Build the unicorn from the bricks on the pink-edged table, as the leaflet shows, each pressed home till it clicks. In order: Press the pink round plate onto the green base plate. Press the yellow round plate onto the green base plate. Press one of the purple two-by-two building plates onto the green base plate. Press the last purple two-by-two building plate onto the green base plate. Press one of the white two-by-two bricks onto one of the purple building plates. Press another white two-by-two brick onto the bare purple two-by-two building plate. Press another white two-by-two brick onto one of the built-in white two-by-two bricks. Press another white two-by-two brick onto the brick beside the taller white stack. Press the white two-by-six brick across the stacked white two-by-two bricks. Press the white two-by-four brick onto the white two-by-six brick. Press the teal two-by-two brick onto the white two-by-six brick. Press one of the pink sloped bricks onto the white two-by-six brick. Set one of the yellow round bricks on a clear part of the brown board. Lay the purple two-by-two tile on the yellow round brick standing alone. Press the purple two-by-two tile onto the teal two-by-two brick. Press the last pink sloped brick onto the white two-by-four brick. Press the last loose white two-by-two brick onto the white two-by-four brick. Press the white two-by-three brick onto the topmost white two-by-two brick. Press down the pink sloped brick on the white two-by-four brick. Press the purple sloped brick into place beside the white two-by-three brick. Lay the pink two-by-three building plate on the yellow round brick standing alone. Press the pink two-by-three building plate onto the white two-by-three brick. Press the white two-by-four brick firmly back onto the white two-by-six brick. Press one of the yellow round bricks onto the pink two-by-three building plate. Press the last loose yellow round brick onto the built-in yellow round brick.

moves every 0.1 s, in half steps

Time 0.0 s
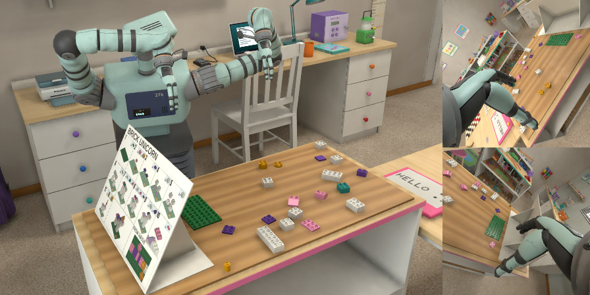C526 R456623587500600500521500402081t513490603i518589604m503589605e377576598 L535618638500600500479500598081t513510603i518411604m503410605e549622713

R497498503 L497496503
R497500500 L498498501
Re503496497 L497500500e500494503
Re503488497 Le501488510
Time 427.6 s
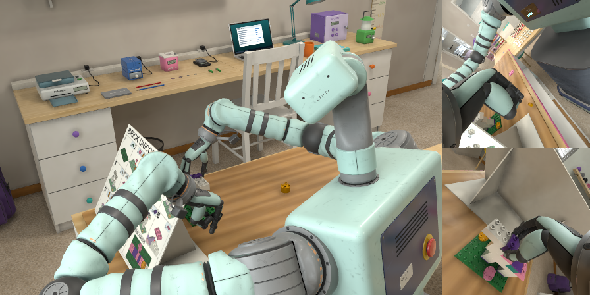C526 R475663535498600501413499451028t513519605i521560606m505560605e564634532 L488645445503600501416503446000t518463567i515460605m505463563e436623372

R503504497
R502502499
hold
hold
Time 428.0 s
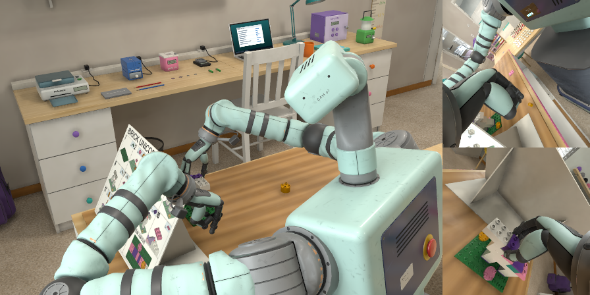C526 R475664535498600501413499451028t513519605i521560606m505560605e564635532 L488645445503600501416503446000t518463567i515460605m505463563e436623372

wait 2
R502500499t501514497i499494499m500494499
R502502499t502523493i498489497m500490497
R502506499t503527490i498487496m500487496
R502508499t503528489i498486496
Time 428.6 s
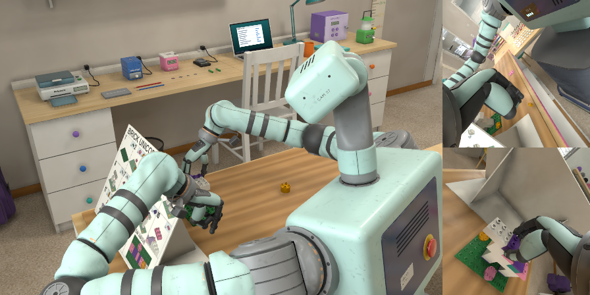C526 R475664535498600501413499451026t513521604i520559605m506559605e564635532 L488645445502600501416503446000t518463567i515460605m505463563e436623372

R502512499t503528490m499487496
R502514499
R502510499
hold
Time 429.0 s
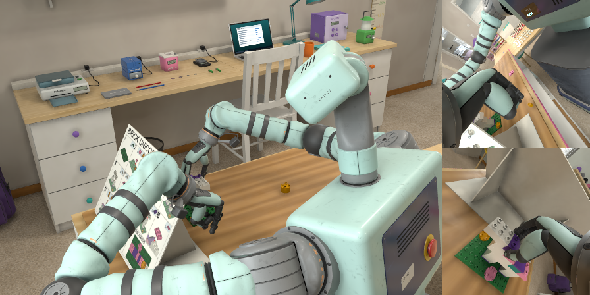C526 R475665535498600501413499451026t512521604i520559605m505559605e564635532 L488645445503600501416503446000t518463567i515460605m505463563e436623372

hold
R502502499t502514496i499493498m500493498
R502496499t501500500i500500501m500499500
R502494499t500499500i500501500m500501500
R502490499t500499500i500502500m500502500
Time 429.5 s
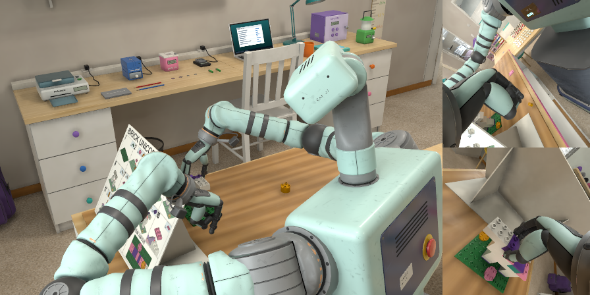C526 R475665535498600501413499451030t512518605i520560606m505560605e564635532 L487645445503600501416503446000t518463567i515460605m505463563e436623372

R503480497t500499500i500502500m500502500
R506472498t500498500i500503500m500503500
R516464494t500492500i500508500m500508500
R532460491t500493500m500506500
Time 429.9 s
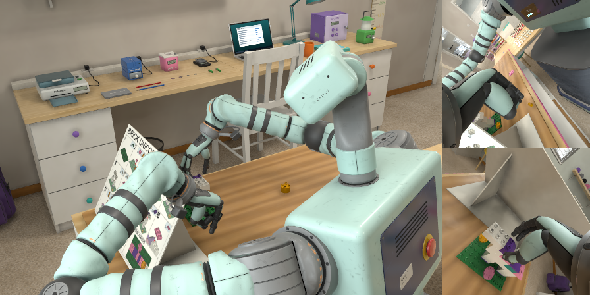C526 R477659534498600501413499451040t512514605i520566605m505566605e565633533 L488645445503600501416503446000t518463567i515460605m505463563e436623372

R560472484t500495500i500504500
R586490478
R597504473497498500500i500499500
R597512473
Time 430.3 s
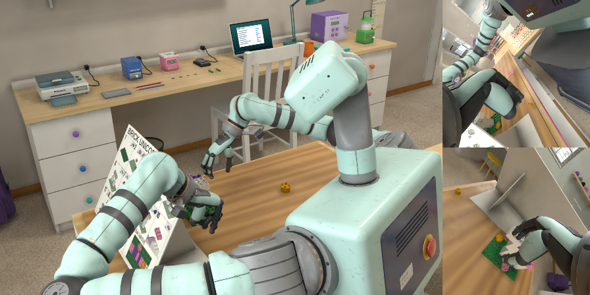C526 R495657529497600501413498451045t512511605i520568605m505568605e582633537 L488645445503600501416503446000t518463567i515460605m505463563e436623372

R596516474m501500500
R596520474497498497500e590510495
R596522474497496497500t500501500
R595526473
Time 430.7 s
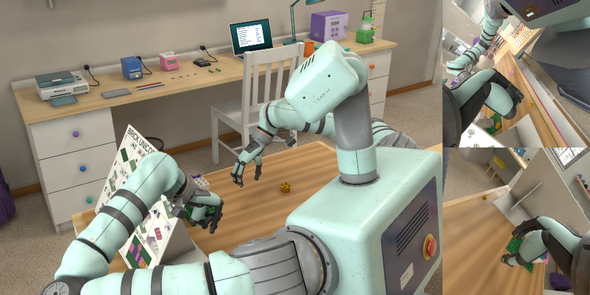C526 R516662524498600501414498450044t512511605i520568605m506568605e604634536 L488645445503600501416503446000t518463567i515460605m505463563e436623372

R593528474497496500500
R593530474
R592532475
R590534474499498498500e586484462
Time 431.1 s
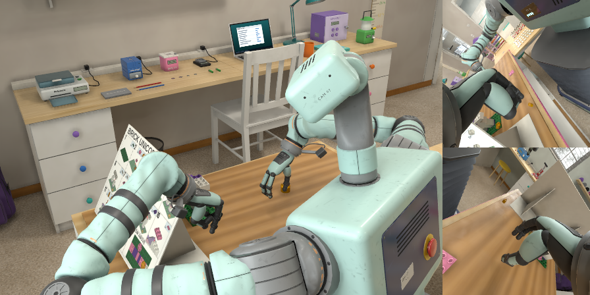C526 R533668519497600500414497449044t512511605i520568605m506568605e625631530 L488645445503600501416503446000t518463567i515460605m505463563e436623372

R590538474e583482456
R589538475499498498500e579482452
R579534478e565492453
R565532482499498498500
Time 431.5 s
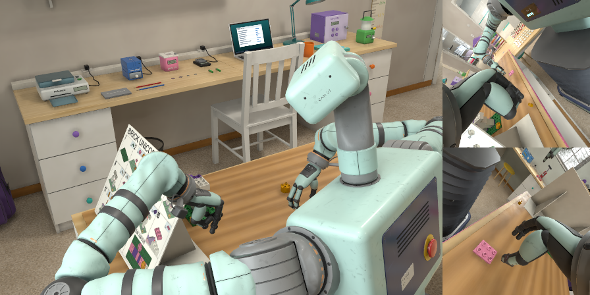C526 R553678513497600499415497448044t512511605i520568605m506568605e643628519 L488645445503600501416503446000t518463567i515460605m505463563e436623372

R545524488
R525516492
R510508497500500497500
hold
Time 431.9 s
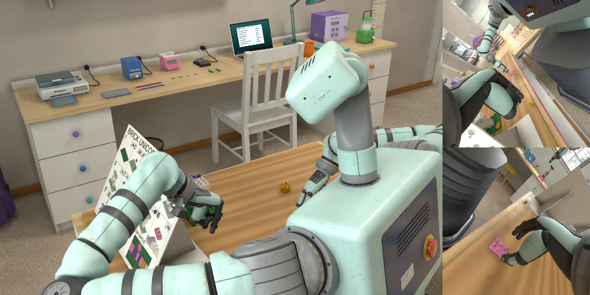C526 R558681512498600499415498447044t512511605i520568605m506568605e648629515 L488645445503600501416503446000t518463567i515460605m505463563e436623372

hold
hold
Rt501499500i500501500m500499500
Rt500495501i498507501m499490496
Rt500487501i496514501m498476482
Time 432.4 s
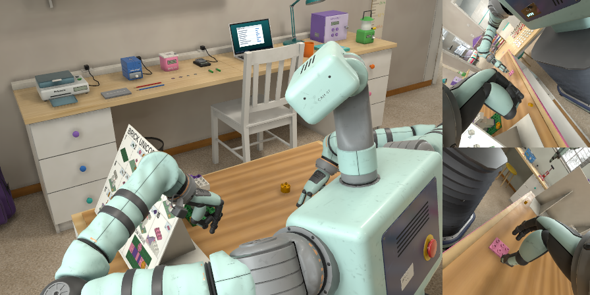C526 R558681512498600499415498447046t513508605i519572606m505561603e648629515 L488645445502600501416503446000t518463567i515460605m505463563e436623372

Rt500482499i495516499m499472466
Rt500484498i495514497m501481464
Rm501492479
hold
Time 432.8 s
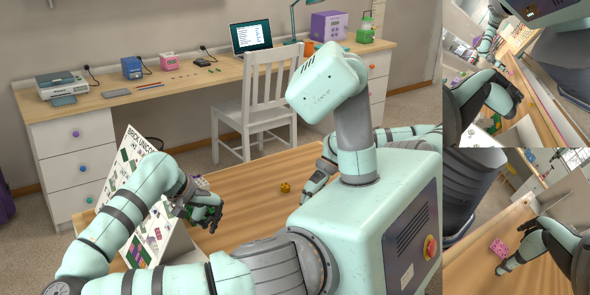C526 R558681512498600499415498447059t513491604i514588604m505537566e648629515 L488645445503600501416503446000t518463567i515460605m505463563e436623372

Rm500500496
Rm500500496
hold
hold
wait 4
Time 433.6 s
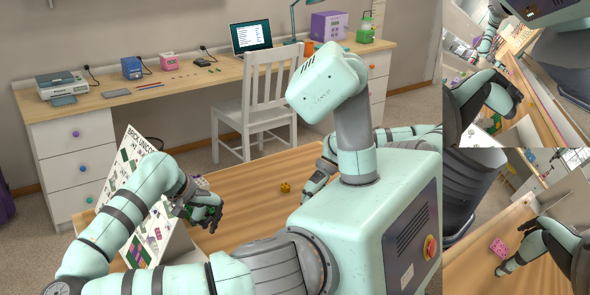C526 R558681512498600499415498447061t512490603i513589604m505536562e648629515 L488645445503600501416503446000t518463567i515460605m505463563e436623372

R499508496t500508501i499491501
R496518495500498500500t500511497i499485493
R495518497t500514491i499485489
R496514495t500512487i500489487
